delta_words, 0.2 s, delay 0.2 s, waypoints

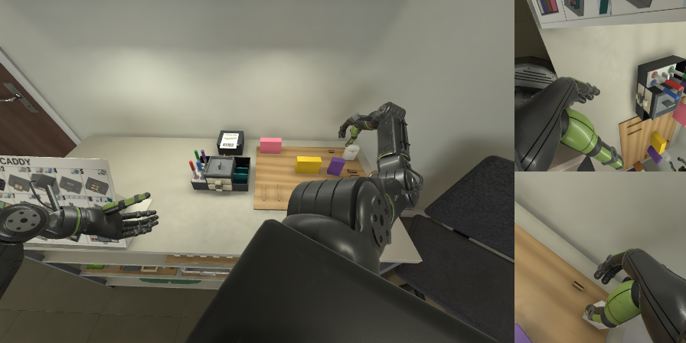R 390 500 657, -10 99 5, -11 -6 99, 42, tips 15 18 125, 24 75 125, 6 75 125, -10 40 66, -21 39 59. L -301 438 274, 83 20 52, 28 -96 -8, 96, tips 15 12 123, 21 -106 124, 4 -106 125, -13 -107 122, -28 -104 102. Base. Head -58 47. Camera 621, 0 73 68, 100 0 0

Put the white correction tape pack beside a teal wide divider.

R right 50 down 3 away 4 tipnear 3 cw 8 tipright 5 close 1t500500500i500500500m500500500r500499499l500500500 L down 1t500500500i500500500m500500500 B500500500 E502500
